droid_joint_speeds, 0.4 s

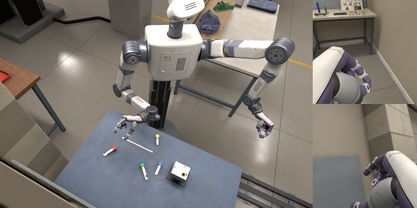R joints -9 15 -27 122 86 91 -65, 430 -316 306, 76 -59 -27, -27 -66 70, 36, tips 15 11 125, 15 82 125, 6 43 74, -10 40 66, -21 39 60. L joints -51 147 -22 121 164 60 45, 510 467 257, 63 -21 -75, -51 -84 -19, 0, tips 14 -41 121, 18 -49 121, 6 -45 63, -10 -42 56, -22 -38 54. Torso joints 910. Base. Camera 906 -263 1224, -57 14 -81, 15 99 6

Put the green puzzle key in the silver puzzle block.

[-0.09, 0.00, 0.08, -0.09, 0.67, -0.27, 0.25, 0.62, 0.000, 0.000, 0.000, 0.000, 0.000, 0.000, 0.000, 0.000, 0.000, 0.000, 0.000, 0.000, 0.000, 0.000, 0.000, 0.01, 0.00, 0.00, 0.00, 0.00, 0.00, 0.00, 1.00, 0.000, 0.000, 0.000, 0.000, 0.000, 0.000, 0.000, 0.000, 0.000, 0.000, 0.000, 0.000, 0.000, 0.000, 0.000, -0.002, 0.000, 0.000, 0.000]
